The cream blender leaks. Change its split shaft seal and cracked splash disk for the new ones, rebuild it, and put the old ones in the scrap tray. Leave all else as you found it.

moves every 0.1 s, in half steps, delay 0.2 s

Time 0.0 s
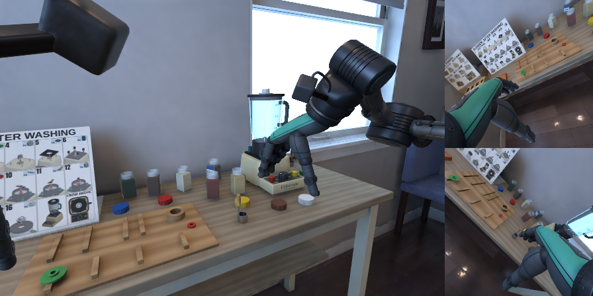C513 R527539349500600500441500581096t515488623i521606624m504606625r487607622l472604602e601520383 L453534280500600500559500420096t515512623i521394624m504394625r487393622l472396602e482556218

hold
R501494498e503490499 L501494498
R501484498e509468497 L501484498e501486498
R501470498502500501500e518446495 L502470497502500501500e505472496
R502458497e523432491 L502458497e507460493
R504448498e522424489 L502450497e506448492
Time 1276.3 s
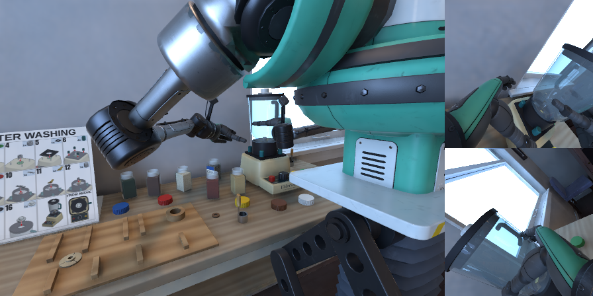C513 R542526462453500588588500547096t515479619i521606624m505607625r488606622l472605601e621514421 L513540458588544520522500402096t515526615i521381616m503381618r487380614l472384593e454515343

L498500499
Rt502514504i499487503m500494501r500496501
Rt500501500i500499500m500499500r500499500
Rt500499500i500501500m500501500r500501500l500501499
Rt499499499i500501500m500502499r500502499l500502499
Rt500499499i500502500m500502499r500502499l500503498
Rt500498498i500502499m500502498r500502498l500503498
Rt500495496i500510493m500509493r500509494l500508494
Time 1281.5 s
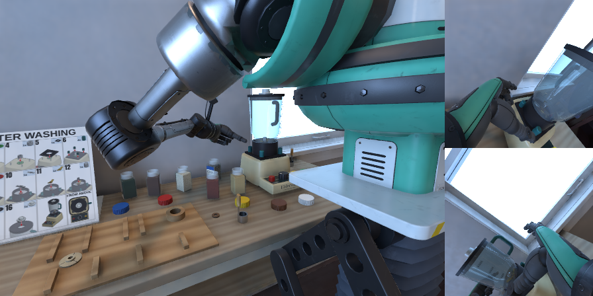C513 R585522457402500521521500598096t515467609i521627610m504627612r488627608l470622587e680472387 L513540458588544520522500402072t515512623i515394624m506456576r489459569l479462565e454515343

L498498496501500503500t500487502i500507502
L492496490500502507500t500486500i500511502
L483492479498504513500t500489496i500512501
L476490469496506519500t500491491i500511495
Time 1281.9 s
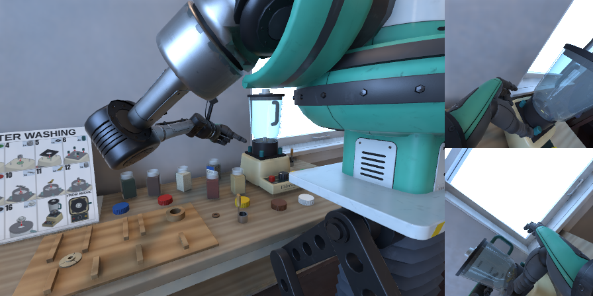C513 R585522457402500520520500598096t515467609i521627610m504627612r488627608l470622587e680472387 L512539457587546519522501402056t515500625i515402626m506456575r490460567l479461560e453514343

L470486460496506527500t501488484i500510490
L465486452495508533500t501490486i501510483
L463490445493510534500t501489491i501510487
R500500500 L462494440495510533500t500497497i501510493
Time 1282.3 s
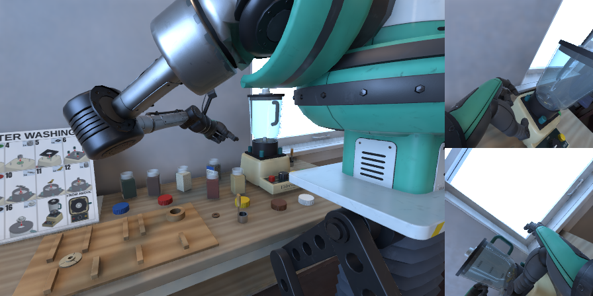C513 R585522457402500520520500598096t515467609i521627610m504627612r488627608l470622587e680472387 L506538449578561515517501402032t516485609i516419615m506456575r490460567l479461560e447507337

L468502441495508533500t500496499i500503498
L474508446496508534500t500497500i500504500
L480512445497510532500t500499500i500502500
L480516440497510532500t500494498i501509497m500500498r500499498l500500498
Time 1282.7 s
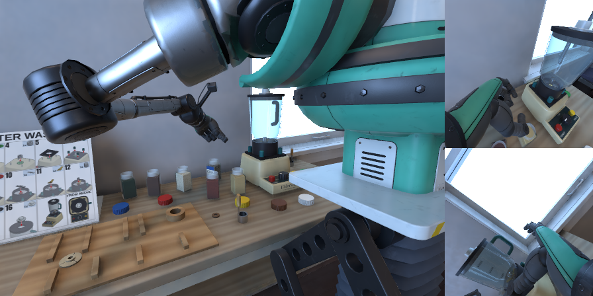C513 R585522457402500520520500598096t515467609i521627610m504627612r488627608l470622587e680472387 L499539437563578508512501401022t516479606i516427608m506456575r490460567l479461560e442499329

L479520435497508532500t500499500i500501500m501500500r500500499l500500499
L479520432498508535500t501495499i501506499m500500499r500500499
L478522429498508535500t500502501i499497501m500500501r500500501l500500501
L477522431499510533500
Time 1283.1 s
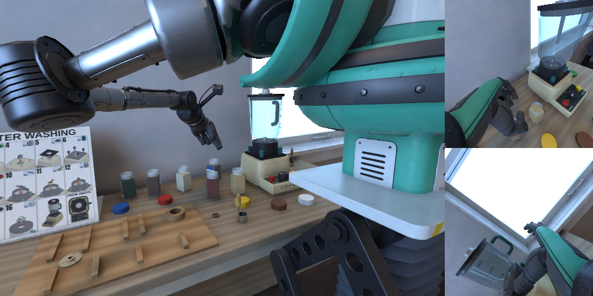C513 R585522457402500520520500598096t515467609i521627610m504627612r488627608l470622587e680472387 L494543424543590504506502400016t517475606i517432607m506456574r490460565l478461559e439494321

L478524436497508532500t500503501
L482528441497508532500
L485540444497508529500
L487552445499506523500
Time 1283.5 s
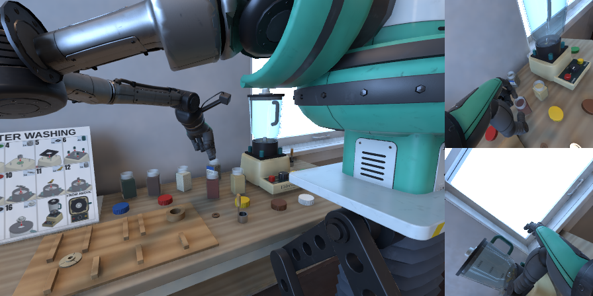C513 R585522457402500520520500598096t515467609i521627610m504627612r488627608l470622587e680472387 L488549411521598501500501400019t517477607i517429607m506456574r490460566l478461560e438489312

L489566449498504520500
L494576452500504517500
L499584463501504516500
L499590470501504513500
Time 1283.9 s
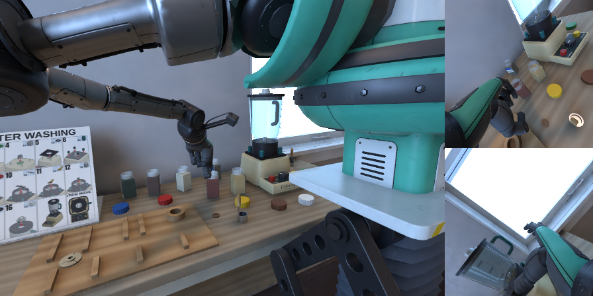C513 R585522457402500520520500598096t515467609i521627610m504627612r488627608l470622587e680472387 L486561400506600500496500400020t517477607i517429607m506456574r490460566l478461560e439488306

L501588481
L500578490e507532515
L502558497499500502500e504524515
L500536500
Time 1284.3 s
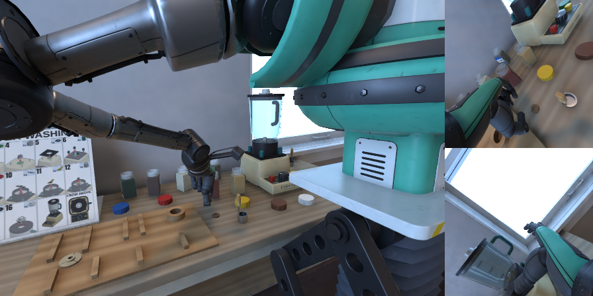C513 R585522457402500521521500598096t515467609i521627610m504627612r488627608l470622587e680472387 L485581396501600500494500400020t517477607i517429607m506456574r490460566l478461560e440495307

L500514500
L500506500
hold
hold
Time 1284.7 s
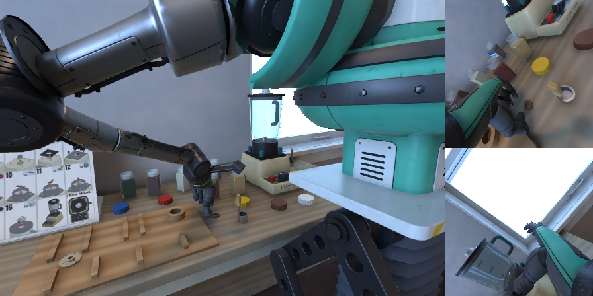C513 R585522457402500521521500598096t515467609i521627610m504627612r488627608l470622587e680472387 L485584396500600500494500400020t517477607i517429607m506456574r490460566l478461560e441497309

hold
L504500498
L507500497
L512500496
L512502496
L511504498
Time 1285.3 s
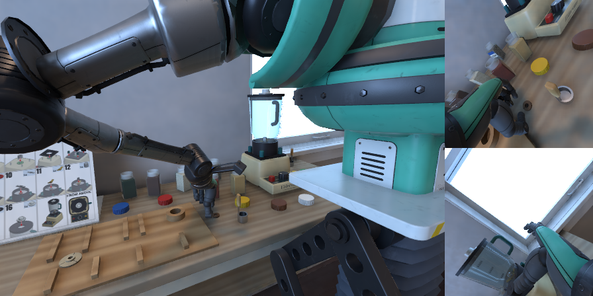C513 R585522457402500520520500598096t515467609i521627610m504627612r488627608l470622587e680472387 L487584396500600500494500400020t517477607i517429607m506456574r490460566l478461560e441498309

L508508498
L507510497
L507508497
L503504499
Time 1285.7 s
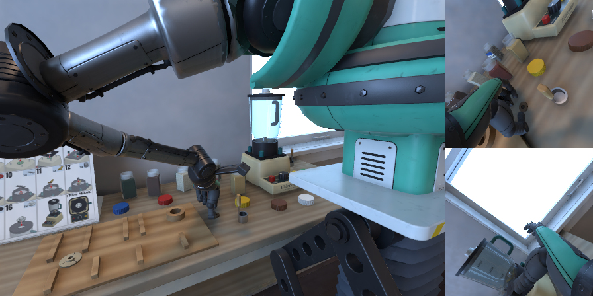C513 R585522457402500520520500598096t515467609i521627610m504627612r488627608l470622587e680472387 L489585395500600500494500400020t517477607i517429607m506456574r490460566l478461560e441499309

hold
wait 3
L501500498
L499502497
hold
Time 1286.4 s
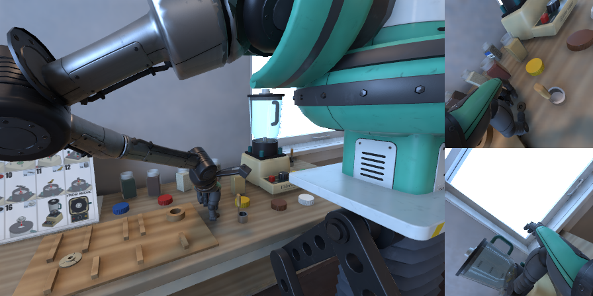C513 R585522457402500520520500598096t515467609i521627610m504627612r488627608l470622587e680472387 L489586395500600500494500400020t517477607i517429607m506456574r490460566l478461560e442500309

L500502500
L500502500
L500504500
hold
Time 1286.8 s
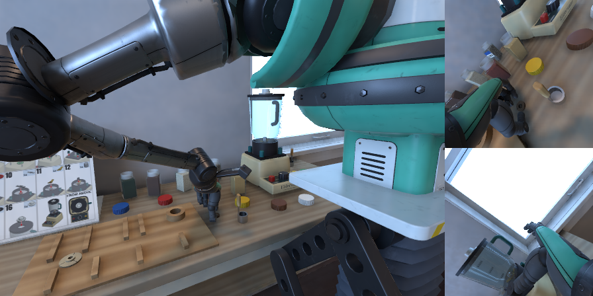C513 R585522457402500521521500598096t515467609i521627610m504627612r488627608l470622587e680472387 L489586395500600500494500400020t517477607i517429607m506456574r490460566l478461560e442500309

L500502500
L500502500
hold
L500502500
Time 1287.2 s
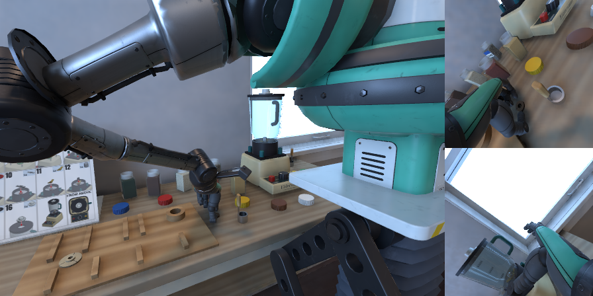C513 R585522457402500520520500598096t515467609i521627610m504627612r488627608l470622587e680472387 L489587395500600500494500400020t517477607i517429607m506456574r490460566l478461560e442500309

L500502500
L500502500
L500502500
L500502500
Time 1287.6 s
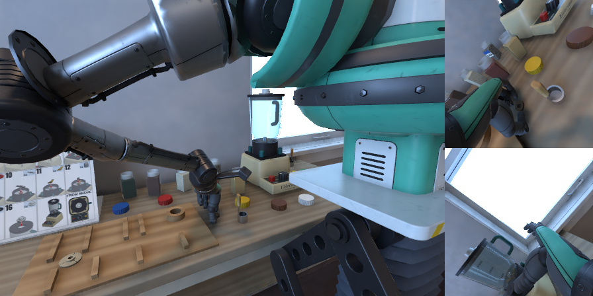C513 R585522457402500520520500598096t515467609i521627610m504627612r488627608l470622587e680472387 L489588395500600500494500400019t517477607i517429607m506456574r490460566l478461560e442500310

hold
L500504500
Li500499501
L500500500
hold
L500500500
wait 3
Lt500496500i500503501
Lt500495500i500505501
Lt501495500
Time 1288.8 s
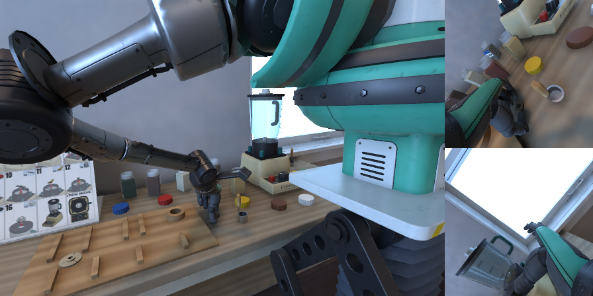C513 R585522457402500520520500598096t515467609i521627610m504627612r488627608l470622587e680472387 L489588395500600500494500400019t517477607i517430608m506456574r490460566l478461560e442500310

Li501505500
Li501505500
Lt500499500i501505500
Lt500498500i500505500
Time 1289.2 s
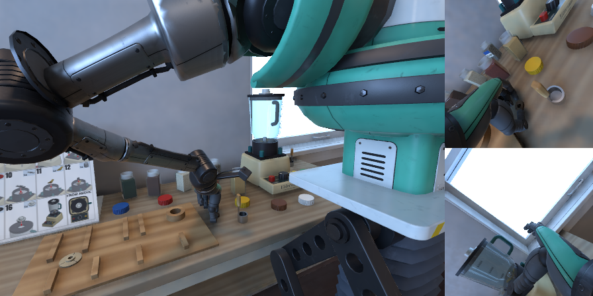C513 R585522457402500521521500598096t515467609i521627610m504627612r488627608l470622587e680472387 L489588395500600500494500400011t518472607i518435608m506456574r490460566l478461560e442501310

Lt500499500i499500500
Lt500499499i500502499m500500499r500500499l501500499
Lt500497498i501503498m500500497r500500497l501500497
hold
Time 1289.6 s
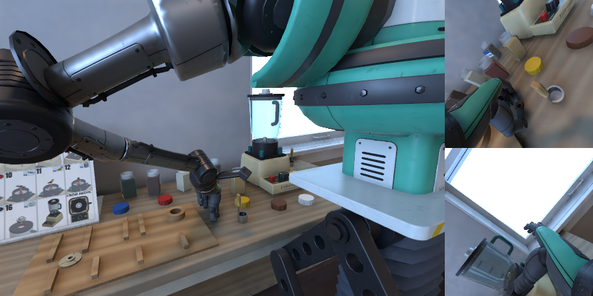C513 R585522457402500521521500598096t515467609i521627610m504627612r488627608l470622587e680472387 L489588395500600500494500400009t517471607i518438608m506456574r490460566l478461560e442501310

L500502500t500497499i501505499m500500497r500500497l501500497
Lm500500497r500500497
Lm500500497l500500498
Lm500500497r500500497l500500498
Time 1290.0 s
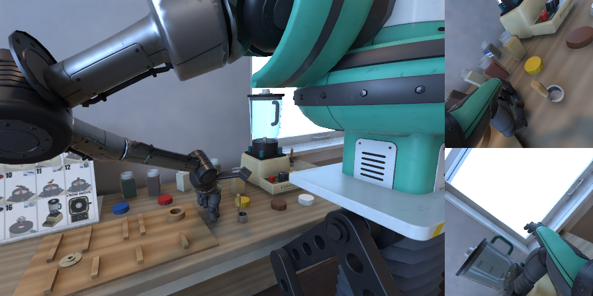C513 R585522457402500520520500598096t515467609i521627610m504627612r488627608l470622587e680472387 L489588395500600500494500400008t518470606i518438608m506456571r491460562l479461556e442500310

L500502500
Lm500500497r499499498l500499498
hold
hold
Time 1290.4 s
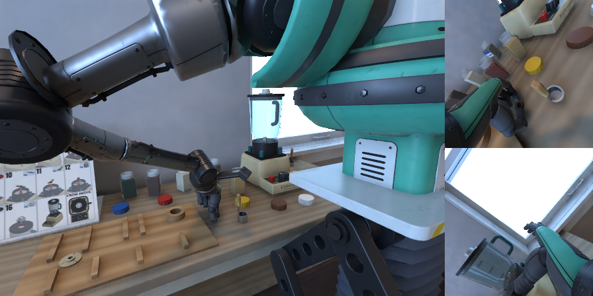C513 R585522457402500521521500598096t515467609i521627610m504627612r488627608l470622587e680472387 L489588395500600500494500400008t518470607i518438608m506456567r491460559l479461554e442500309

L500498500m500499499r500499499l500499499
hold
L500494500
L500492500
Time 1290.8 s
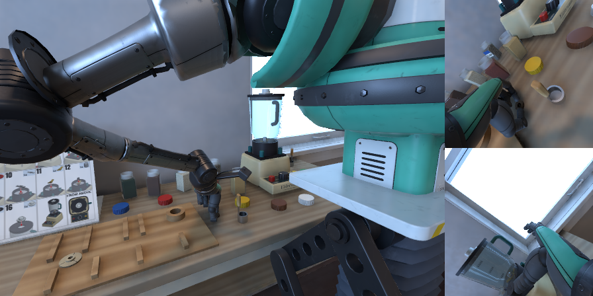C513 R585522457402500520520500598096t515467609i521627610m504627612r488627608l470622587e680472387 L489587395500600500494500400008t518470607i518438609m506456565r490459558l478459552e442500309

L500488500
L500486500
L500484500
L500484500
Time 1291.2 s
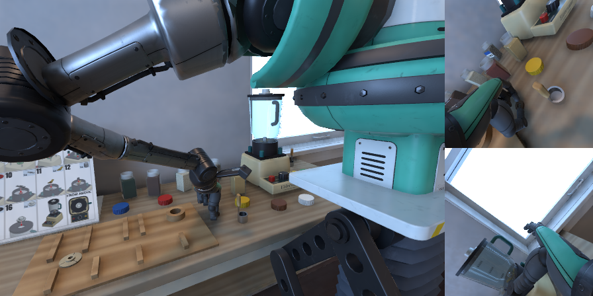C513 R585522457402500520520500598096t515467609i521627610m504627612r488627608l470622587e680472387 L489586395500600500494500400008t518470607i518438609m506455565r490458558l478459552e441499309

L500490500
hold
L500498500
hold
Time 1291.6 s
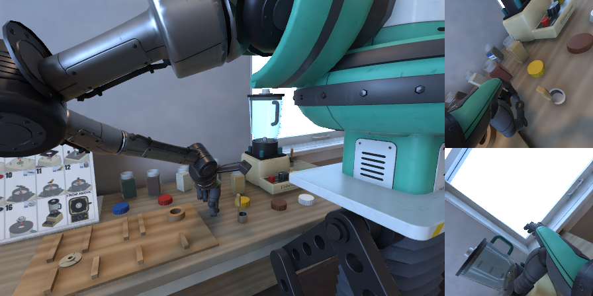C513 R585522457402500521521500598096t515467609i521627610m504627612r488627608l470622587e680472387 L489583395500600500494500400008t518470607i518438609m506455565r490458558l478459552e441498309

hold
L498496499500498500500i501505497r500499499
L492490497500496500500
L484480491501492498500
L475474487501486498500
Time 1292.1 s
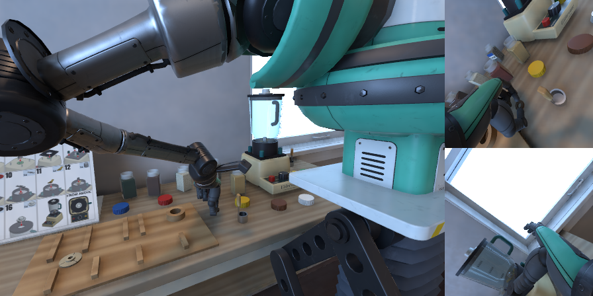C513 R585522457402500520520500598096t515467609i521627610m504627612r488627608l470622587e680472387 L488582395500600500496500400008t518470607i518438608m506455565r490458557l478459552e441498308

L468476483500482500500
L465482483500478500500
L465488483500476500500
L464492485500474500500
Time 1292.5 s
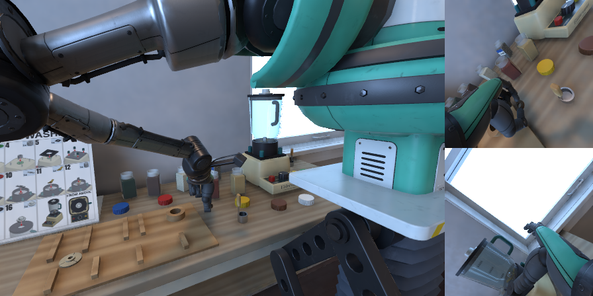C513 R585522457402500520520500598096t515467609i521627610m504627612r488627608l470622587e680472387 L483578392501600500507500400008t518470607i518438608m506455565r490458557l478459552e440492304

L463496484500472500500
L461496483500472500500
L458498481499472502500
L458498481499472502500
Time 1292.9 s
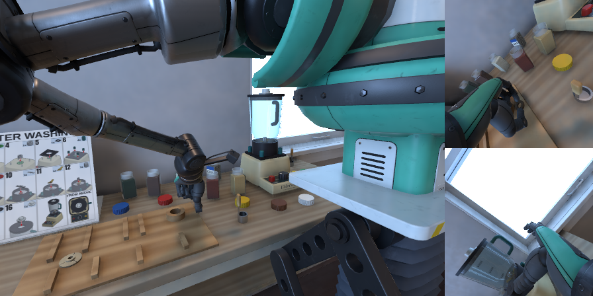C513 R585522457402500520520500598096t515467609i521627610m504627612r488627608l470622587e680472387 L475577388501600501526500403008t518470607i518438608m506455565r490458557l478459552e440488301

L456498482500472500500
L458496483500472500500
L458498481499472502500
L459498479500472500500
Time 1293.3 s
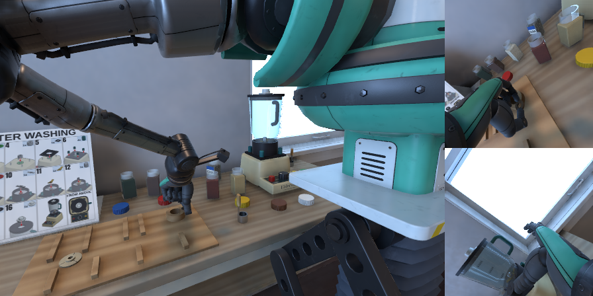C513 R585522457402500520520500598096t515467609i521627610m504627612r488627608l470622587e680472387 L466576385501600500545500411008t518470607i518438608m506455565r490458557l478459552e440484298

L455500477500474500500
L452500474500476500500
L450500470499478502500
L449498468499482502500
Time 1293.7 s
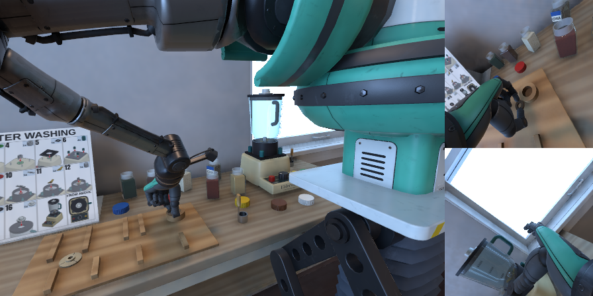C513 R585522457402500520520500598096t515467609i521627610m504627612r488627608l470622587e680472387 L458576380500600500560500420008t518470607i518438608m506455565r490458557l478459552e440480296

L448498466500484500500
L448500466500484500500
L448500466500484500500
L451500466500484500500
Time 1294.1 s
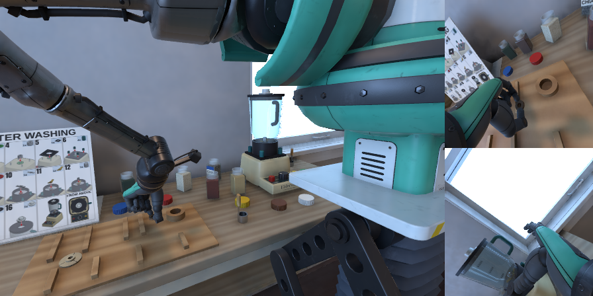C513 R585522457402500520520500598096t515467609i521627610m504627612r488627608l470622587e680472387 L447576373500600500570500428008t518470607i518438608m506455565r490458557l478459552e440473293

L449498468500484500500
L448498469500482500500
L448498469500482500500
L448500466500484500500
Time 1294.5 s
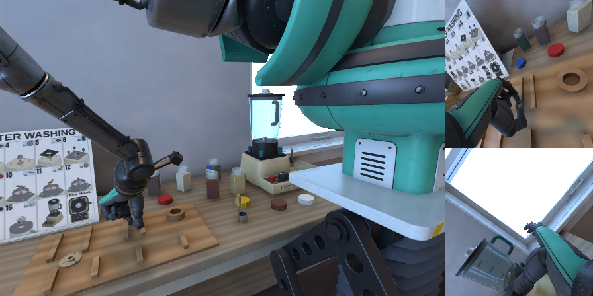C513 R585522457402500520520500598096t515467609i521627610m504627612r488627608l470622587e680472387 L437576367500600501578500437008t518470607i518438608m506455565r490458557l478459552e441468291

L449500465500484500500
L451500466500484500500
L450500470500484500500
L449502472499484502500
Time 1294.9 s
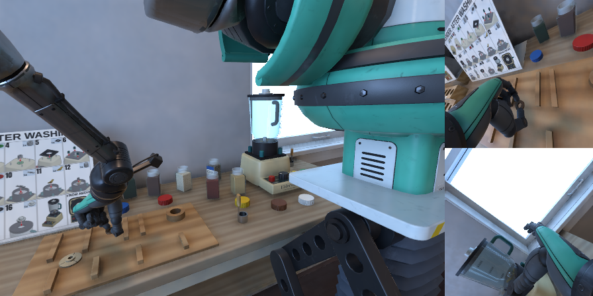C513 R585522457402500520520500598096t515467609i521627610m504627612r488627608l470622587e680472387 L427576360500600501584500446008t518470607i518438608m506455565r490458557l478459552e443464290

L450502470499484502500
L449502468500484500500
L448500466500484500500
L449500468500484500500
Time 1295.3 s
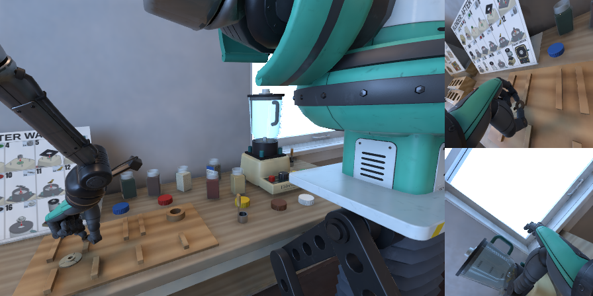C513 R585522457402500520520500598096t515467609i521627610m504627612r488627608l470622587e680472387 L416576354500600501590500456008t518470607i518438608m506455565r490458557l478459552e443462289

L451500469500484500500
L449500468500484500500
L448500469500486500500
L448500469499486502500
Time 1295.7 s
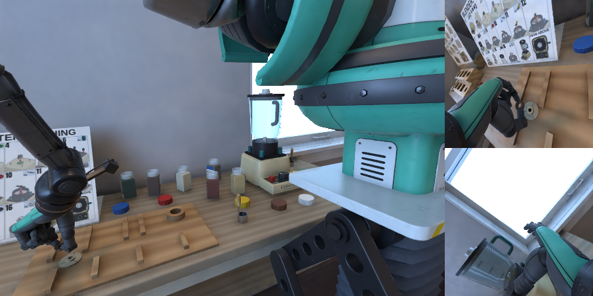C513 R585522457402500520520500598096t515467609i521627610m504627612r488627608l470622587e680472387 L406577347500600501594500467008t518470607i518438608m506455565r490458557l478459552e444461289

L449500468499484502500
L449500468500484500500
L451500469500484500500
L450500470500484500500
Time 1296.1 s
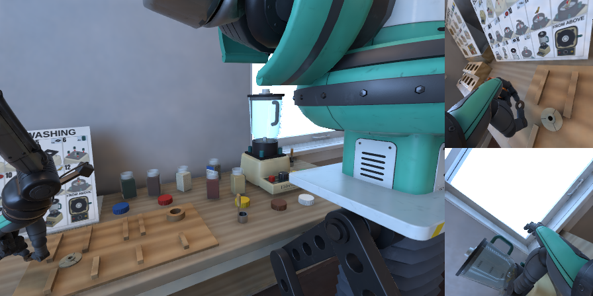C513 R585522457402500520520500598096t515467609i521627610m504627612r488627608l470622587e680472387 L395577341500600501597500477008t518470607i518438608m506455565r490458557l478459552e443461289

L450500470500484500500
L450500470500486500500
L450498470499486502500
L448496469499484502500
